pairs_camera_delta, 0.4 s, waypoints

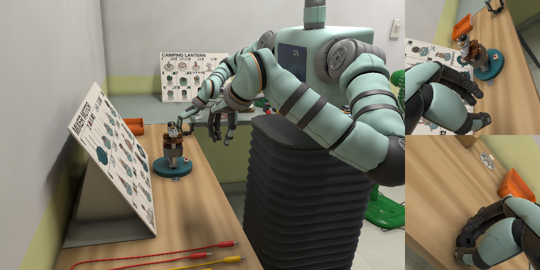R -67 -11 1231, -3 93 36, -98 5 -22, 18, tips 13 24 104, 20 54 105, 5 55 105. L 46 9 711, -4 93 37, 65 30 -70, 20, tips 13 -23 104, 21 -56 106, 6 -56 106. Base. Camera 452, 4 -93 -36

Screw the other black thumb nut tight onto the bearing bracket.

R: position x=+1 y=-11 z=-6 grip=-16 thumb thumb_x=+1 thumb_y=+10 thumb_z=-3 index index_x=-1 index_y=-6 index_z=-2 middle middle_x=+0 middle_y=-6 middle_z=-2 | L: position x=+0 y=+0 z=+0 grip=+1 thumb thumb_x=+0 thumb_y=+0 thumb_z=+0 middle middle_x=+0 middle_y=+0 middle_z=+0 | base forward=+0 left=+0 turn_left=+0.0
